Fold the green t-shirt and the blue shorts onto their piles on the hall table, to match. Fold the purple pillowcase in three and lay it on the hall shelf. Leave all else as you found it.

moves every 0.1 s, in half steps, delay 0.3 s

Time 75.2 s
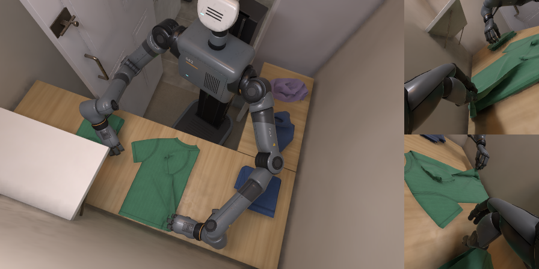C570 R421754325500600501543501410040t517518624i526575624m506575625r485576621e430741425 L490755242460591510588541476000t516461624i524448625m506450625r487453621e585712297

L521506491499504493500
L511508495497504491500
L501508499496502487500
L491504503495500486500
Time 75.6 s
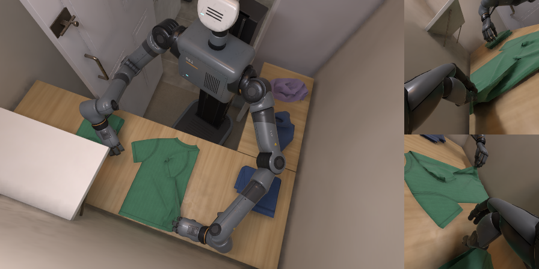C570 R421754325500600501543501410040t517518624i526575624m506575625r485576621e430741425 L496754239464593509589537474000t516461624i524448625m506450625r487453621e586711297

L484502507495502483500
L480500508494502479500
L473498509492500477500
L471500510492500474500
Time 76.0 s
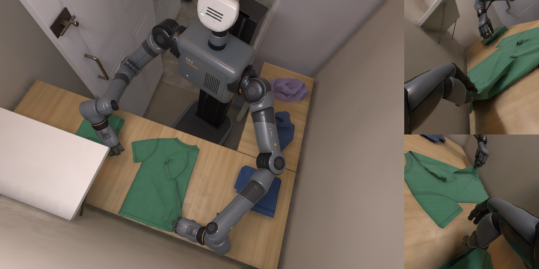C570 R421754325500600501543501410040t517518624i526575624m506575625r485576621e430741425 L496754239473596507592527472000t516461624i524448625m506450625r487453621e585709295

L470502512492502474500
L470504509492500477500
L470508509492500477500
L470514512492500477500e462482492
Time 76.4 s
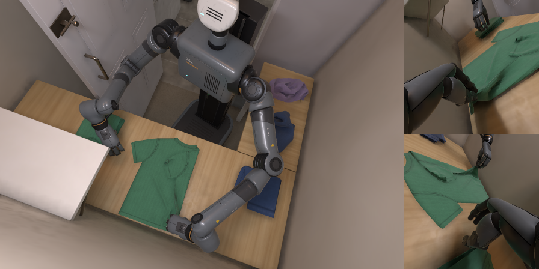C570 R421754325500600501543501410040t517518624i526575624m506575625r485576621e430741425 L491753241492600502595508470000t516461624i524447626m506450625r487453621e580705293

L470518512494500479500
L467520512494500479500
L471522510493500481500
L474524511495500483500
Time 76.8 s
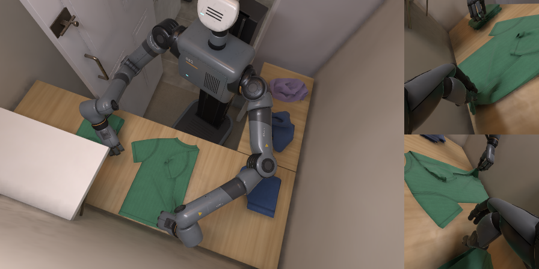C570 R421754325500600501543501410040t517518624i526575624m506575625r485576621e430740425 L485753243509599496595490470000t516460624i524447626m506450625r487453621e572701291

L479526509495500483500
L481528507493500484500
L483532505493500484500
L483532505495500486500
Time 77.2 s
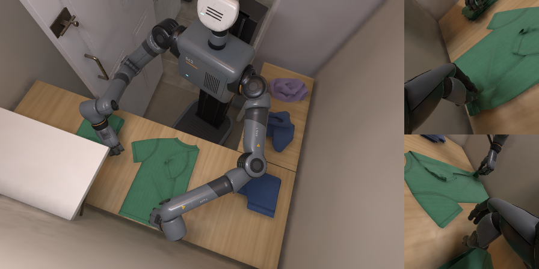C570 R421754325500600501543501410040t517518624i526575624m506575625r485576621e430740425 L479757246525596492592473471000t516460624i524447626m506451625r487453621e560700291

L484532504496500487500
L489528502496500487500
L493522501497500491500
L496518501497500494500
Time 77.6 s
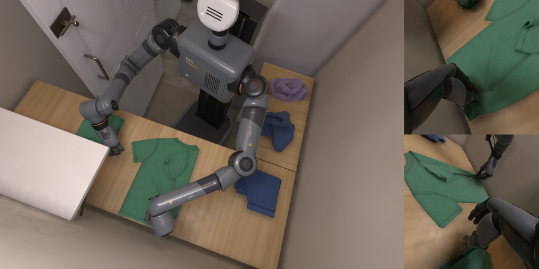C570 R421754325500600501543501410040t517518624i526575624m506575625r485576621e430740425 L476762246535593489589463472000t516460624i524447626m506451625r487453621e553700292

hold
hold
hold
hold
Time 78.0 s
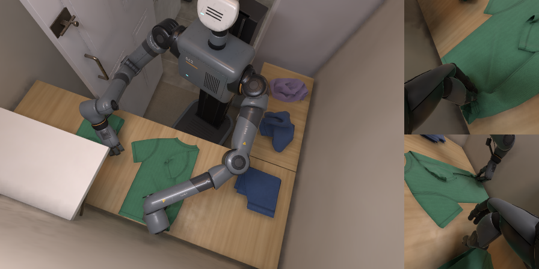C570 R421754325500600501543501410040t517518624i526575624m506575625r485576621e430740425 L475765247541590487586457473000t516460624i524447626m506451625r487453621e547701294

L499508501500506500500
L497506503500512500500
L494504505500518500500
L494504505500524500500
L493504507500528500500
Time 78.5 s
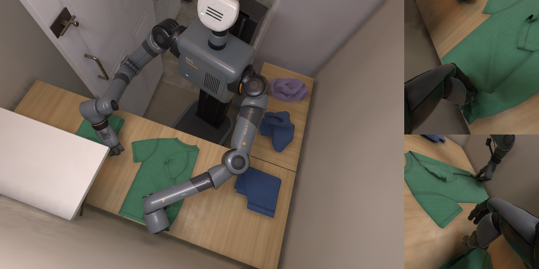C570 R421754325500600501543501410040t517518624i526575624m506575625r485576621e430740425 L474765247540590486585457470000t516460624i524447626m506451625r487453621e547701294

L491502508500530500500
L491502508500530500500
L491504508500528500500
L493506507500520500500
